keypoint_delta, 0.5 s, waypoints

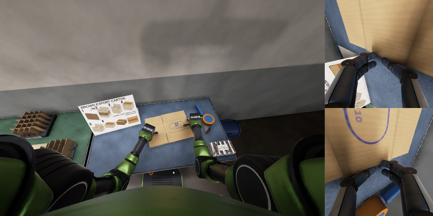R 258 937 456, -3 80 60, -30 -58 76, 10, tips 0 -14 145, 12 13 146, -12 13 147. L -147 938 346, -28 80 54, 12 58 -80, 9, tips 0 14 145, 12 -13 147, -12 -13 146. Base. Head 0 57. Camera 961, 0 84 54, 100 0 0

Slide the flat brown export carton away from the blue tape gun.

R500492477501502497498497504t500496501i500500500m500500501 L479490474501503497500498504t500504501i500500500m500500500 B500500500 E501500
